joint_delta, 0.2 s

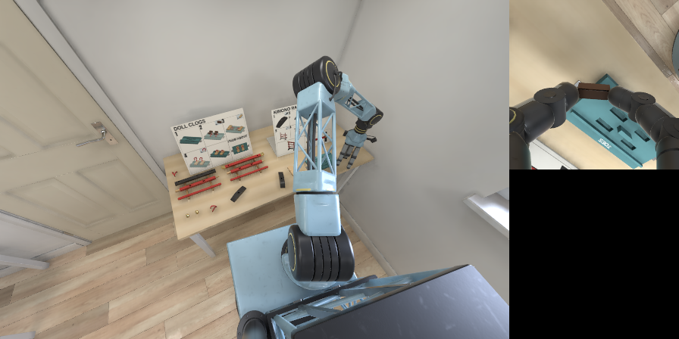R joints 16 63 -51 91 -123 -55 -48, 548 -546 90, 0 0 -100, -78 63 0, 28, tips 0 -28 176, 30 100 175, 0 24 178, -30 105 172. Torso joints 505. Base. Camera 10 183 906, 56 -16 -81, -27 -96 0

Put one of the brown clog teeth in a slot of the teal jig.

R464503478529528498634485t500504498i500500500m500492498r500505497 B500500500
